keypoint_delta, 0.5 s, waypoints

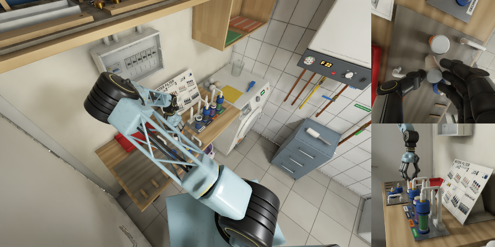R -78 902 652, 8 100 -4, 89 -9 -45, 34, tips 0 -27 175, 30 22 177, 0 30 179, -30 21 177. Camera 1044, 0 78 62, 100 0 0

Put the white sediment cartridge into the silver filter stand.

R500484500514499494487501508t500508498i500498500m500487497r500499500
